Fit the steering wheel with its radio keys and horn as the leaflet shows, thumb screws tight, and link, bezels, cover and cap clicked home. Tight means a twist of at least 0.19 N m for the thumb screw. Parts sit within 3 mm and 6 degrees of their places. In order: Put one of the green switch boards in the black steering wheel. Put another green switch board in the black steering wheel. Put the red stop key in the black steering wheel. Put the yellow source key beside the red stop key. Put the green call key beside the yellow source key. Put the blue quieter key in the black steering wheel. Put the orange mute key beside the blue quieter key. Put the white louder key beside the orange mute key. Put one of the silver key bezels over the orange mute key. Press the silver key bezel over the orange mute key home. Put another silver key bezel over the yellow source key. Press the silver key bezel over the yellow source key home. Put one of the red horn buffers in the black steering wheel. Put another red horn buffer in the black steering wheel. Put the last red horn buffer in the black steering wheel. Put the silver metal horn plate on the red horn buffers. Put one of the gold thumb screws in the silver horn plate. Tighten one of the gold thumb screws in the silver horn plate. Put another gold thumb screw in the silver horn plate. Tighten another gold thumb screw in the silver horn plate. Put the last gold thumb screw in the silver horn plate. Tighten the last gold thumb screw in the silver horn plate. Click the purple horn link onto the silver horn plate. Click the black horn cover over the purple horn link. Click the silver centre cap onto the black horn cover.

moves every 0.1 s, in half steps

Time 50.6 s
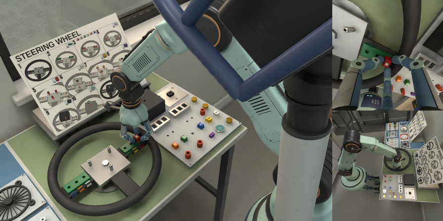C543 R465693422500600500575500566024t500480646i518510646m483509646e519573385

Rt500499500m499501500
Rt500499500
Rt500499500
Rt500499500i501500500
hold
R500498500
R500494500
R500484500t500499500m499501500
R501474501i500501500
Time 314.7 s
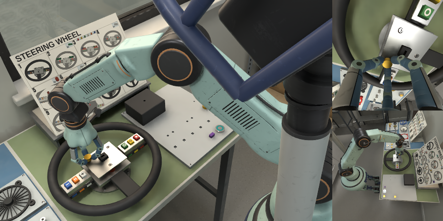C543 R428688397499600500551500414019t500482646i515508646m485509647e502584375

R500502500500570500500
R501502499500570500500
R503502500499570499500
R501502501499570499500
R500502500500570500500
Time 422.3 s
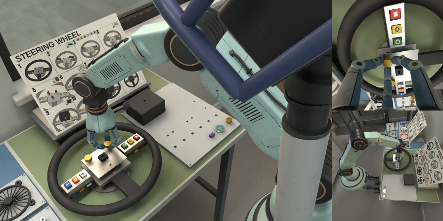C543 R442687410500600500508500400019t500482646i515509646m486509647e509579381

R501502499500588500500t501508496
R500500497500590500500
R500500497500588500500
R500500500500590500500
R500500497499590499500
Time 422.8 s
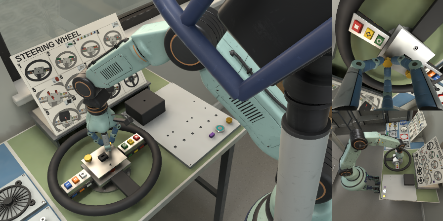C543 R442687411499600500426500432019t500482646i515509646m485508647e510579381

R500500497499590499500
R501500499500590500500
R501500499500590500500
R500500497499590501500
R499500499499588501500i490494495m512495495
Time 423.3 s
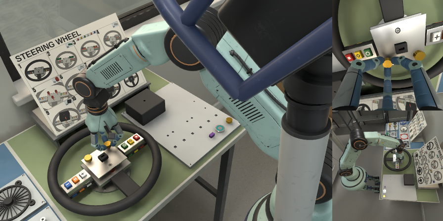C543 R442688411499600500400499509019t500482646i515509646m485509647e510579381

R499500499500590500500
R499500499499590499500
R499500499499590499500
R500500497500592500500
R500500497500590500500
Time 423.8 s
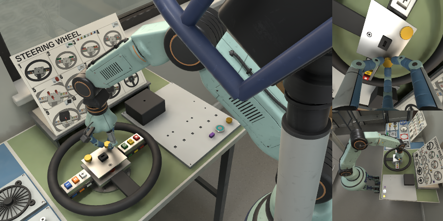C543 R442688411500600500440500580019t500483646i515509646m485509647e509579381

R500500497499590501500
R499500499499590501500
R499500499500588500500
R499500499500590500500
R499500499500588500500
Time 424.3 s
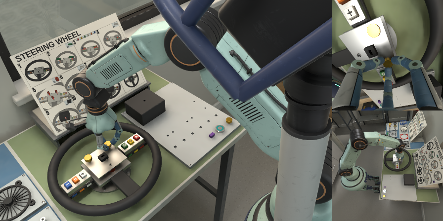C543 R442688411500600500520500598019t500483646i515509646m486510647e509579381

R499500499500590500500t501506497m511493494
R499500499500590500500
R499500499499588501500
R499500499499590501500
R499500499500592500500
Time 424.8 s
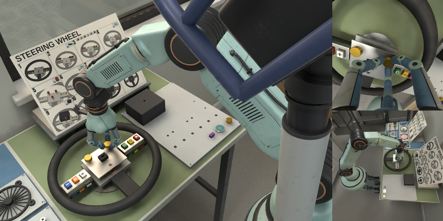C543 R442688410500600500586501550019t500483646i516509646m486510646e509579381

R499500499500588500500m509493495
R499500499500584500500
R500500500500570500500
R499500499500554500500
R499500499500528500500t501507497i487496494m509493495
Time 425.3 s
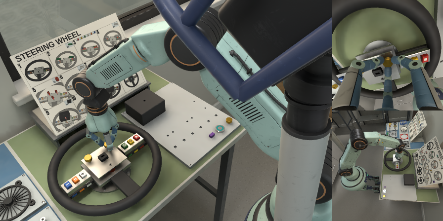C543 R442688410500600500599500489019t500482646i516509646m486509646e509579381

Rt501506498i488496495m508494496
Rt501507497i487496494m509493495
Rt501507497i488495494
Rt501507497
Rt501507497
hold
hold
Rt500504499i494498498m504496498
Rt500499500i499500500m501500500
Rt500498500i502501500m498501500
R500500500t500498500m498501500
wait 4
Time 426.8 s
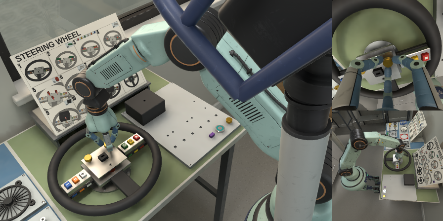C543 R442688410500600500599500488024t500480646i518510646m484510647e509579381

R500496500
R500492500500498500500
R500492500500488500500
R500494500500474500500m498501500
R500496500500454500500t500499500
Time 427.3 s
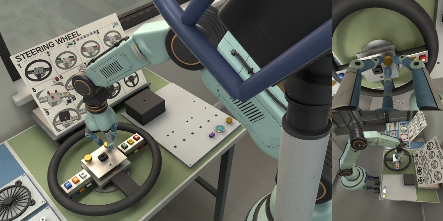C543 R442686410500600500600500502024t500480646i518510646m483511647e510578380

R500498500500434500500i501501500m498501500
R500500500500418500500t500498500
R500500500500406500500m499500500
R500500500500400500500
R500500500500398500500
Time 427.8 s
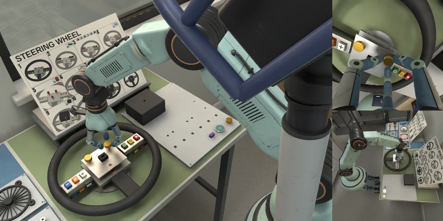C543 R442686410500600500566500575028t500478646i519511646m481511647e510578380

R500502500500400500500
R500502500500400500500
R500500500500400500500
R500500500500398500500
R500500500500398500500
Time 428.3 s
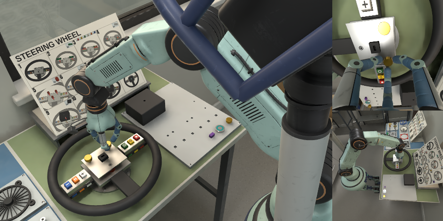C543 R442686410500600500486500599028t500478646i519511646m481511647e510578380

R500500500500400500500
R500500500500398500500
R500500500500398500500
R500500500500396500500
R500500500500398500500
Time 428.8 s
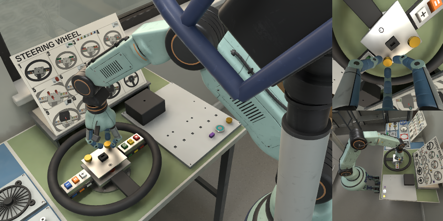C543 R442686410500600500411500546028t500478646i519511646m481511647e510578380

R500500500500400500500
R500500500500398500500
R500500500500400500500
R500500500500400500500
R500500500500400500500
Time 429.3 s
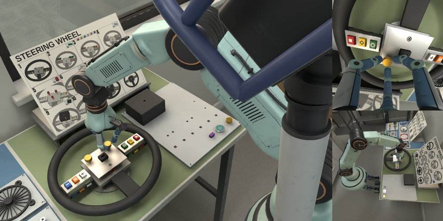C543 R442686410500600500411500455028t500478646i519511646m481511647e510578380

R500500500501400501500
R500500500501398501500
R500500500500398500500
R500500500500400500500
R500500500500398500500
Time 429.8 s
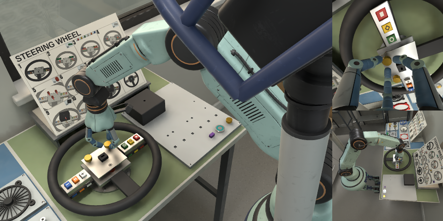C543 R442686410499600499493499400028t500478646i519511646m481511647e510578380

R500500500501398501500
R499500499501400501500
R500500500500412500500
R500500500500426500500
R500500500500444500500
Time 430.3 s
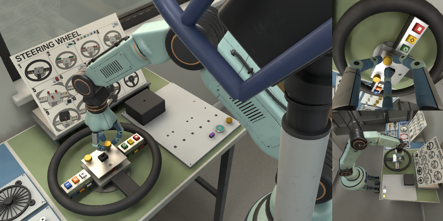C543 R442686410499600499567500426028t500478646i519511646m481511647e510578380

R500500500500464500500
R500504500500482500500
R500506500
R500508500
R500508500
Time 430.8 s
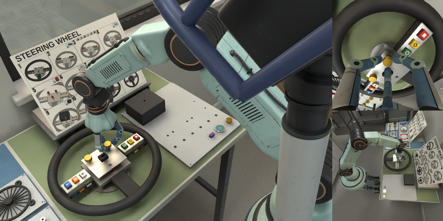C543 R442687410500600499576500435028t500478646i519511646m481511647e510579381

hold
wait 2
Rt500504500i497498500m504497500
hold
Ri497498501m504497500
Rt500499500i499499500m505497500
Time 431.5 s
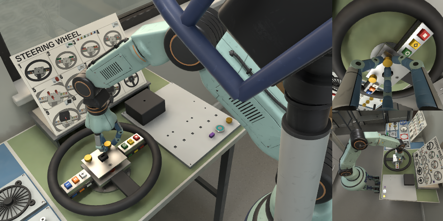C543 R442688410500600499575500434022t500480647i517510647m485509647e509579381

Ri501500500m505497500
Rt500503499i496498498m504498498
Rt500507498i491495496m508496495
Ri492496497m506497496
Ri492496497m507496496
R500500500500510500500
R500500500500528500500
